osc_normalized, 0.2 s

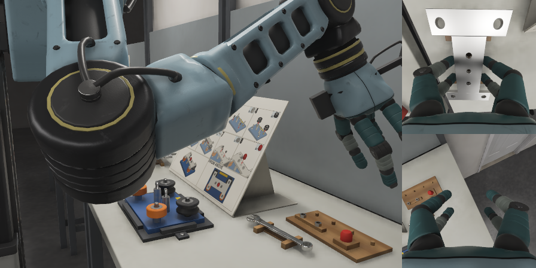R 403 -425 226, 42 -20 -88, -42 -91 0, 59, tips 19 -38 131, 19 38 131, -19 38 131, -19 -38 131. L 334 463 38, 0 0 -100, -12 -99 0, 42, tips 19 29 131, 19 -30 131, -19 -30 131, -19 29 131. Base. Camera -11 -735 353, 42 89 -19, 90 -43 0

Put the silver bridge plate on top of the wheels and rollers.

[-0.001, 0.002, 0.001, 0.000, 0.000, 0.000, -0.06, 0.000, 0.000, 0.000, 0.000, 0.000, 0.000, 0.000, 0.000, 0.000, 0.000, 0.000, 0.000, -0.026, -0.146, 0.196, 0.001, -0.004, -0.135, 0.51, 0.000, 0.000, 0.000, 0.000, 0.000, 0.000, 0.000, 0.000, 0.000, 0.000, 0.000, 0.000, 0.000, 0.000, 0.000]
